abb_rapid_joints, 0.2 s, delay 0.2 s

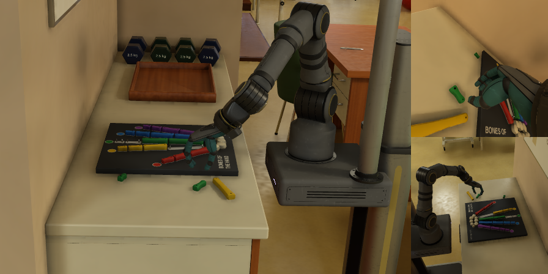R joints -56 15 -2 108 -47 56 102, 395 278 53, 4 -2 -100, 93 -36 4, 25, tips 13 21 104, 17 58 105, 3 59 105. Torso joints 511. Base. Camera 466 1688 658, -5 -93 -35, -100 4 4
MoveAbsJ [-55.7,15.1,-2.2,107.7,-46.9,56.1,101.8], vmax, fine, tool0;
g_MoveTo 25.4;
Set_thumb [12.9,20.6,104.4];
Set_index [17.4,58.5,105.1];
Set_middle [3.1,58.8,105.4];
Set_torso [511.4];
Set_base [0.0,0.0,0.0];

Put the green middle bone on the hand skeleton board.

MoveAbsJ [-60.0,23.5,-2.2,97.6,-42.7,67.5,111.6], vmax, fine, tool0;
g_MoveTo 25.7;
Set_thumb [13.0,20.3,104.4];
Set_index [17.3,58.5,105.1];
Set_middle [3.1,58.9,105.3];
Set_base [0.0,-0.2,0.0];
